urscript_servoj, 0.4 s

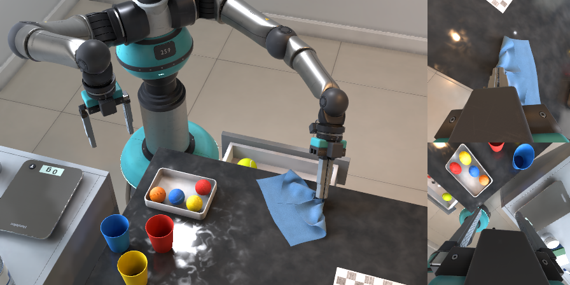R joints 136 46 -117 77 -62 104 -153, 424 -274 970, 0 0 -100, 0 -100 0, 80. L joints 86 22 -79 32 101 -59 -1, 680 158 781, 48 -38 -79, -18 -92 34, 2. Torso joints 28. Camera 1386 -457 1923, -63 29 -72, 45 89 -3
servoj([2.3698, 0.7991, -2.0482, 1.3479, -1.0798, 1.8155, -2.6637]) # right
rq_move(0) # right
servoj([1.5058, 0.3836, -1.3873, 0.5608, 1.7551, -1.0329, -0.0171]) # left
rq_move(249) # left
set_torso([0.028])

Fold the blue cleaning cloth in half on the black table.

servoj([2.3705, 0.7987, -2.0478, 1.3460, -1.0793, 1.8170, -2.6645]) # right
servoj([1.6058, 0.2667, -1.6164, 0.5863, 1.6493, -1.0680, 0.1112]) # left
rq_move(254) # left
